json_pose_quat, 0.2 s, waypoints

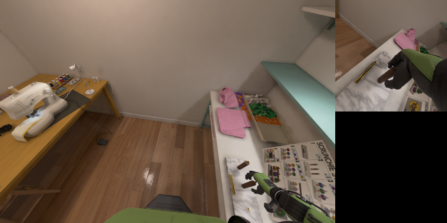R 282 -439 864, 2 -1 -100, 100 4 2, 39, tips 15 20 124, 24 74 126, 6 73 125, -10 40 66. Base. Head 5 48. Camera 128 6 1584, 67 6 -74, 9 -100 0
{"arm": {"position": [0.282, -0.439, 0.864], "rotation": [0.011, 0.693, 0.721, 0.006], "gripper": 0.039, "thumb": [0.015, 0.020, 0.124], "index": [0.024, 0.074, 0.126], "middle": [0.006, 0.073, 0.125], "ring": [-0.010, 0.040, 0.066]}, "base": [0.000, 0.000, 0.000], "head": [0.086, 0.837]}

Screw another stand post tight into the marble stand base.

{"arm": {"position": [0.282, -0.439, 0.865], "rotation": [0.014, 0.688, 0.725, 0.007], "ring": [-0.010, 0.040, 0.065]}, "head": [0.087, 0.840]}
